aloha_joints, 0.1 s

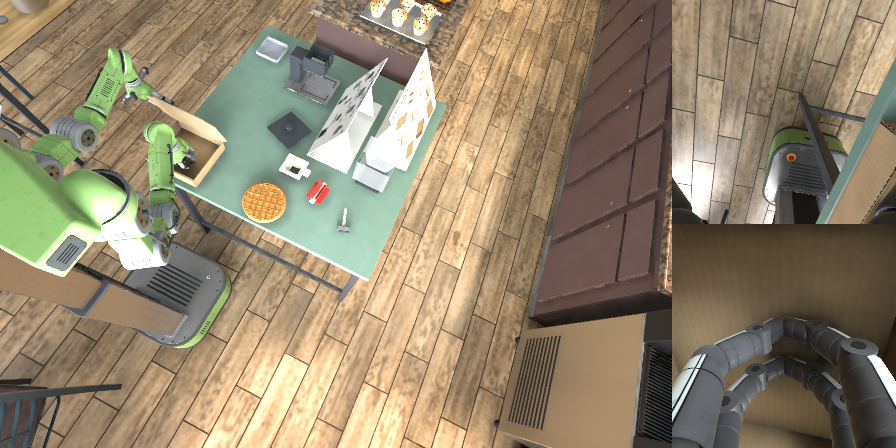R joints -35 -10 50 63 138 111 -3, 469 43 776, 22 2 -98, -98 -3 -22, 0, tips 19 -4 146, 18 5 145, -18 4 145, -18 -5 146. L joints 10 10 53 37 141 118 -127, 592 289 825, 8 0 -100, 22 -98 1, 126, tips 18 101 127, 18 -102 129, -18 -102 129, -18 102 129. Torso joints 680. Base. Camera -22 -723 2064, 38 7 -92, 43 -89 11
[0.181, 0.166, 0.933, 0.652, 2.459, 2.058, -2.222, 1.00, 0.018, 0.101, 0.127, 0.018, -0.102, 0.129, -0.018, -0.102, 0.129, -0.018, 0.102, 0.129, -0.613, -0.183, 0.865, 1.096, 2.407, 1.933, -0.058, 0.00, 0.019, -0.004, 0.146, 0.018, 0.005, 0.145, -0.018, 0.004, 0.145, -0.018, -0.005, 0.146, 0.680, 0.000, 0.000, 0.000]

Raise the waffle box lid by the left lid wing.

[0.177, 0.215, 0.896, 0.626, 2.471, 2.036, -2.216, 1.00, 0.018, 0.101, 0.127, 0.018, -0.102, 0.128, -0.018, -0.102, 0.129, -0.018, 0.105, 0.125, -0.609, -0.170, 0.837, 1.077, 2.423, 1.906, -0.047, 0.00, 0.019, 0.021, 0.130, 0.018, -0.030, 0.121, -0.018, -0.030, 0.121, -0.018, 0.031, 0.121, 0.679, 0.000, 0.000, 0.000]
